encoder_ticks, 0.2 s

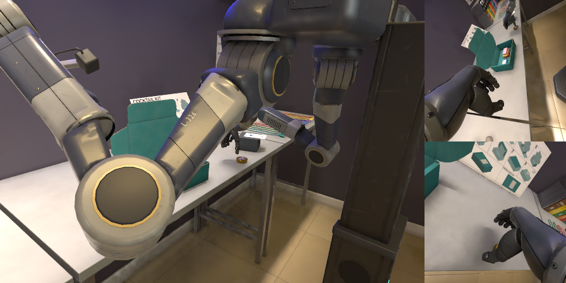R joints 67 24 -64 98 14 -70 13, 509 -317 967, 3 -1 -100, 98 -20 3, 77, tips 15 1 125, 21 93 126, 4 93 125, -12 93 122, -28 94 107. L joints 93 66 -55 98 -74 103 128, 349 387 1191, 5 -8 -100, -53 84 -9, 29, tips 15 -25 124, 21 -69 126, 4 -69 125, -12 -70 121, -27 -72 109. Torso joints 721. Base. Camera -174 609 1368, 62 -72 -31, -75 -66 4
2815,2321,1324,3159,2207,1256,2195,77,15,1,125,21,93,126,4,93,125,-12,93,122,-28,94,107,3108,2802,1420,3157,1208,3218,3507,29,15,-25,124,21,-69,126,4,-69,125,-12,-70,121,-27,-72,109,721,0,0,2048

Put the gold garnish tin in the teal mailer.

2870,2321,1344,3121,2250,1289,2117,78,15,0,125,21,92,126,4,92,125,-12,93,122,-28,95,107,3108,2802,1420,3158,1208,3218,3507,30,15,-24,124,21,-69,126,4,-69,125,-12,-70,122,-27,-73,109,721,0,0,2048
